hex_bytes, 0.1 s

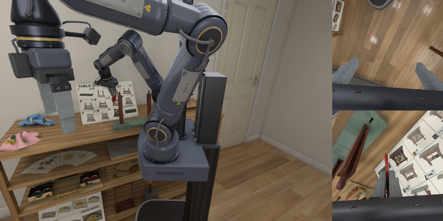R -354 316 1101, 13 93 35, -94 0 34, 5. L -202 129 291, 0 100 0, 71 0 -70, 110. Base. Camera 544, 1 36 93, 100 -3 0

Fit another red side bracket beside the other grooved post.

7FC803805800800800FF98007FA7FF8008008000008A484B7FE
